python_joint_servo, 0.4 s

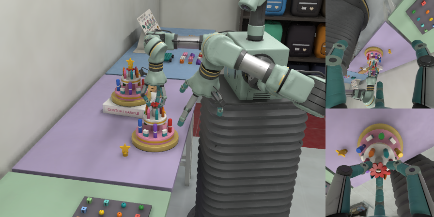R joints 89 18 -81 111 -129 119 43, 422 -20 180, 2 3 -100, -99 -16 -2, 36, tips 0 -26 146, 22 13 146, -23 13 147. L joints 21 102 6 117 -86 107 51, 323 380 341, 17 -39 -91, 61 76 -21, 142, tips 0 82 147, 71 -41 147, -71 -41 147. Torso joints 332. Base. Camera 511 1413 831, -8 -90 -43, -100 8 1
right.servo_j([1.558, 0.322, -1.415, 1.935, -2.257, 2.085, 0.742])
right.gripper.move(0.036)
right.move_thumb(0.000, -0.026, 0.146)
right.move_index(0.022, 0.013, 0.146)
right.move_middle(-0.023, 0.013, 0.147)
left.servo_j([0.374, 1.772, 0.101, 2.046, -1.501, 1.866, 0.892])
left.gripper.move(0.142)
left.move_thumb(0.000, 0.082, 0.147)
left.move_index(0.071, -0.041, 0.147)
left.move_middle(-0.071, -0.041, 0.147)
torso.move(0.332)
base.move(0.000, 0.000, 0.000)

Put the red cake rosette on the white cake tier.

right.servo_j([1.537, 0.325, -1.428, 1.940, -2.273, 2.067, 0.751])
right.gripper.move(0.021)
right.move_thumb(0.000, -0.021, 0.144)
right.move_index(0.020, 0.011, 0.145)
right.move_middle(-0.018, 0.007, 0.144)
base.move(0.000, 0.000, -0.001)
